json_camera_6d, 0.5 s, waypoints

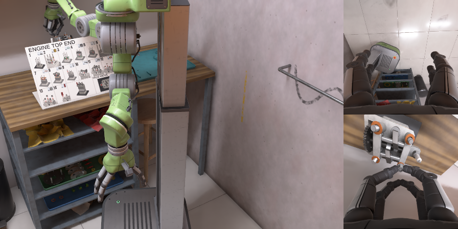R -643 -447 2053, -20 75 63, -59 42 -69, 6, tips 19 -11 145, 18 11 145, -18 4 145, -18 -6 145. L -164 233 1215, -3 84 54, -88 24 -41, 126, tips 18 74 147, 18 -74 147, -18 -74 147, -18 74 147. Base. Camera 1782, 2 -84 -54
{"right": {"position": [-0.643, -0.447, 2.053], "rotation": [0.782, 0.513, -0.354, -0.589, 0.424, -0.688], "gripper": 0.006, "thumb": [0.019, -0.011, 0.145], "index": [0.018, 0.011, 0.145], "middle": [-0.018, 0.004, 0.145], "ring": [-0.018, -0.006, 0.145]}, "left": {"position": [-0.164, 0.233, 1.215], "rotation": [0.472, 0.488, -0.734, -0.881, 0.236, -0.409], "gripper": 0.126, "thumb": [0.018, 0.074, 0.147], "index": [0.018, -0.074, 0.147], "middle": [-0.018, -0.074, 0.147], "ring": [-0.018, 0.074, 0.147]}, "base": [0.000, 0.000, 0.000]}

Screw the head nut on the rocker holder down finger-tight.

{"right": {"position": [-0.628, -0.449, 2.060], "rotation": [-0.145, 0.650, -0.746, -0.989, -0.098, 0.107], "gripper": 0.000, "thumb": [0.018, 0.014, 0.130], "index": [0.018, -0.026, 0.121], "middle": [-0.018, -0.033, 0.117], "ring": [-0.018, 0.031, 0.118]}, "left": {"position": [-0.164, 0.233, 1.215], "rotation": [0.472, 0.488, -0.734, -0.881, 0.237, -0.409], "gripper": 0.126, "thumb": [0.018, 0.074, 0.147], "index": [0.018, -0.074, 0.147], "middle": [-0.018, -0.074, 0.147], "ring": [-0.018, 0.074, 0.147]}, "base": [0.000, 0.000, 0.000]}
